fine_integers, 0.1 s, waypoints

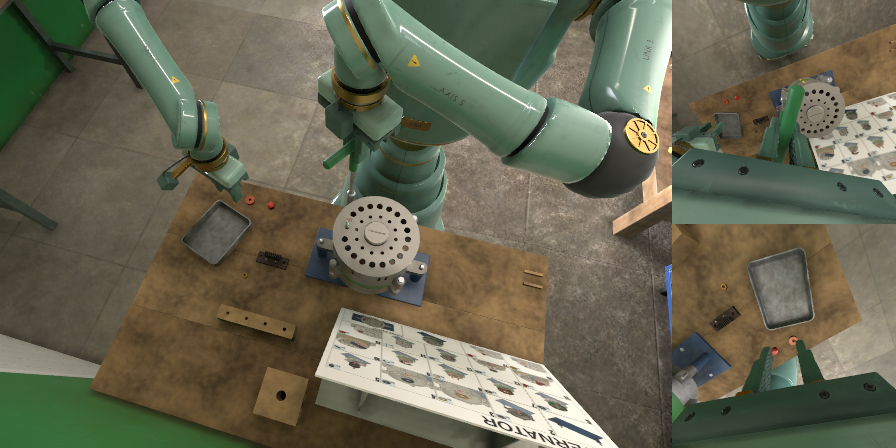R 367 -334 891, -1 0 -100, -33 -94 0, 33. L 339 -84 1093, 0 0 -100, 53 85 0, 14. Base. Camera 675 -20 1574, -40 -11 -91, -28 96 0
36690,-33420,89086,30964,-5273,-117,3293,33921,-8397,109300,8685,30164,59,1407,0,0,0

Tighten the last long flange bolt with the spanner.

36628,-33393,89168,30963,-5276,-109,3293,33854,-8387,109256,18540,25428,-53,0,0,40,-9
